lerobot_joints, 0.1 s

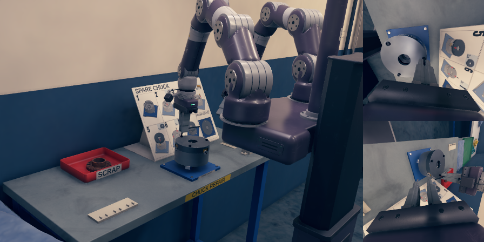R joints 21 26 46 88 53 55 -67, 390 -162 181, -2 71 -71, -1 71 71, 21. L joints -26 43 15 95 0 27 -79, 435 9 143, 0 0 -100, 97 -25 0, 4. Torso joints 859. Base. Camera -486 1050 616, 64 -71 -30, -73 -68 7
{"right_j1.pos": 21.5, "right_j2.pos": 25.7, "right_j3.pos": 46.0, "right_j4.pos": 88.3, "right_j5.pos": 52.7, "right_j6.pos": 55.2, "right_j7.pos": -67.0, "right_grip.pos": 23, "left_j1.pos": -25.7, "left_j2.pos": 43.0, "left_j3.pos": 15.0, "left_j4.pos": 94.9, "left_j5.pos": -0.3, "left_j6.pos": 27.2, "left_j7.pos": -78.6, "left_grip.pos": 5, "t1.pos": 858.6, "forward.pos": 0.0, "left.pos": 0.0, "turn_left.pos": 0.0}

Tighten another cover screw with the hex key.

{"right_j1.pos": 21.5, "right_j2.pos": 25.7, "right_j3.pos": 46.0, "right_j4.pos": 88.2, "right_j5.pos": 52.6, "right_j6.pos": 55.2, "right_j7.pos": -67.0, "right_grip.pos": 23, "left_j1.pos": -26.0, "left_j2.pos": 43.1, "left_j3.pos": 14.9, "left_j4.pos": 94.7, "left_j5.pos": -0.4, "left_j6.pos": 27.5, "left_j7.pos": -82.8, "left_grip.pos": 0, "t1.pos": 858.6, "forward.pos": 0.0, "left.pos": 0.0, "turn_left.pos": 0.0}
